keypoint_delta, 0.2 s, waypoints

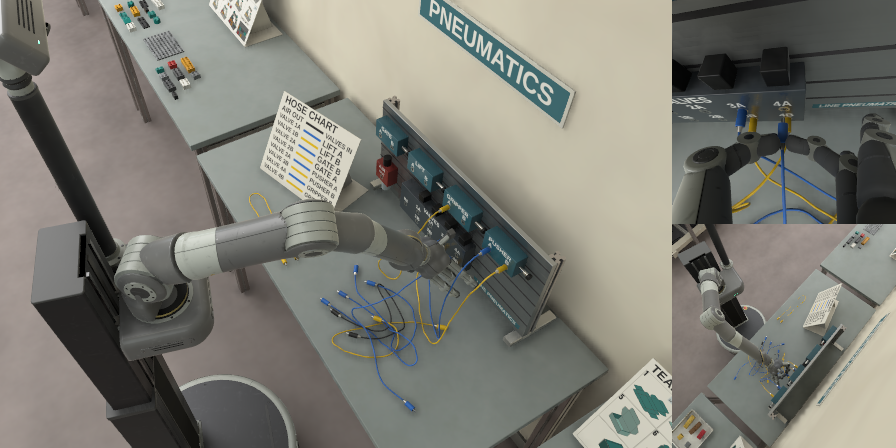R 280 1383 1021, 49 76 43, 48 18 -86, 5, tips 0 -17 159, 30 108 171, 0 12 162, -30 94 176. Base. Camera 1515, -2 76 64, 100 2 0

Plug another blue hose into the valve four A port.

R508501505504500495499498504t500512493i500500500m500480488r500499500 B500500500
